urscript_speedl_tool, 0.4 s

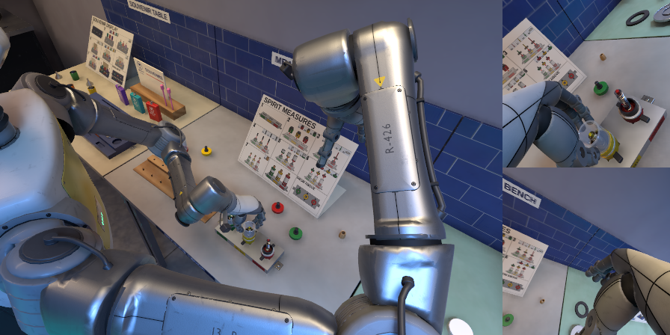R 185 392 433, 0 100 0, 87 0 49, 104, tips 9 -10 133, 25 112 135, 7 113 135, -11 113 131. L -2 798 517, -1 100 1, -89 0 -46, 33, tips 14 -25 134, 26 -75 135, 7 -73 135, -11 -43 68. Base. Camera 892, 0 72 70, 100 -1 0

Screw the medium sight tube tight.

speedl(in_tool([0.000, 0.000, 0.000, 0.00, 0.00, 0.00]), a=5) # right
rq_move(0) # right
set_thumb([0.000, 0.000, 0.000]) # right
set_index([0.000, 0.000, 0.000]) # right
set_middle([0.000, 0.000, 0.000]) # right
set_ring([0.000, 0.000, 0.000]) # right
speedl(in_tool([0.001, 0.000, -0.001, 0.01, 0.01, 0.78]), a=5) # left
rq_move(212) # left
set_thumb([0.001, -0.014, -0.003]) # left
set_index([-0.003, 0.012, -0.002]) # left
set_middle([0.001, 0.009, -0.001]) # left
set_ring([0.000, -0.004, -0.012]) # left
set_base([0.000, 0.000, 0.000])
